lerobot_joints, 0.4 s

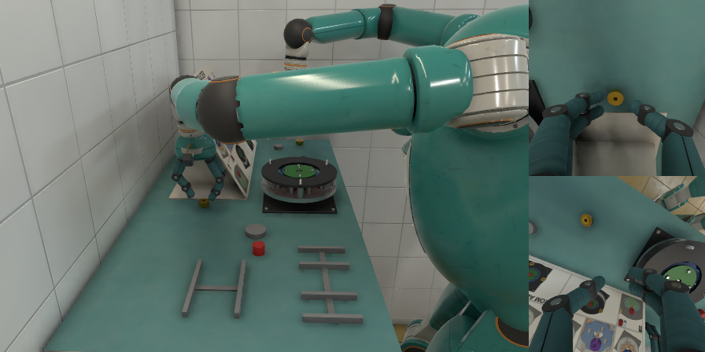R joints 96 61 -75 105 95 -81 -80, 475 -146 135, 4 8 -100, -82 58 2, 32, tips 0 -25 145, 12 24 147, -12 24 146. L joints 87 42 -71 70 -92 80 67, 574 124 40, 0 -10 -100, 93 36 -4, 35, tips 0 27 145, 12 -25 147, -12 -26 146. Torso joints 462. Base. Camera 41 829 452, 43 -81 -39, -89 -46 0
{"right_j1.pos": 96.3, "right_j2.pos": 61.3, "right_j3.pos": -75.3, "right_j4.pos": 105.0, "right_j5.pos": 95.3, "right_j6.pos": -80.6, "right_j7.pos": -80.4, "right_grip.pos": 25, "right_thumb_x.pos": 0.0, "right_thumb_y.pos": -25.0, "right_thumb_z.pos": 145.5, "right_index_x.pos": 11.5, "right_index_y.pos": 24.0, "right_index_z.pos": 146.8, "right_middle_x.pos": -11.5, "right_middle_y.pos": 24.2, "right_middle_z.pos": 146.3, "left_j1.pos": 87.3, "left_j2.pos": 41.6, "left_j3.pos": -71.3, "left_j4.pos": 70.3, "left_j5.pos": -91.9, "left_j6.pos": 80.2, "left_j7.pos": 67.5, "left_grip.pos": 28, "left_thumb_x.pos": 0.0, "left_thumb_y.pos": 26.6, "left_thumb_z.pos": 145.4, "left_index_x.pos": 11.5, "left_index_y.pos": -25.4, "left_index_z.pos": 146.7, "left_middle_x.pos": -11.5, "left_middle_y.pos": -25.6, "left_middle_z.pos": 146.5, "t1.pos": 462.3, "forward.pos": 0.0, "left.pos": 0.0, "turn_left.pos": 0.0}

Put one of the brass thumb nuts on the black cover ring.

{"right_j1.pos": 90.2, "right_j2.pos": 71.7, "right_j3.pos": -73.0, "right_j4.pos": 109.8, "right_j5.pos": 95.8, "right_j6.pos": -72.0, "right_j7.pos": -45.8, "right_grip.pos": 25, "right_thumb_x.pos": 0.0, "right_thumb_y.pos": -25.1, "right_thumb_z.pos": 145.4, "right_index_x.pos": 11.5, "right_index_y.pos": 24.1, "right_index_z.pos": 146.7, "right_middle_x.pos": -11.5, "right_middle_y.pos": 24.3, "right_middle_z.pos": 146.2, "left_j1.pos": 87.4, "left_j2.pos": 41.6, "left_j3.pos": -71.2, "left_j4.pos": 70.3, "left_j5.pos": -91.9, "left_j6.pos": 80.3, "left_j7.pos": 67.5, "left_grip.pos": 28, "left_thumb_x.pos": 0.0, "left_thumb_y.pos": 26.6, "left_thumb_z.pos": 145.5, "left_index_x.pos": 11.5, "left_index_y.pos": -25.6, "left_index_z.pos": 146.3, "left_middle_x.pos": -11.5, "left_middle_y.pos": -25.9, "left_middle_z.pos": 146.5, "t1.pos": 462.2, "forward.pos": 0.1, "left.pos": -0.1, "turn_left.pos": 0.0}
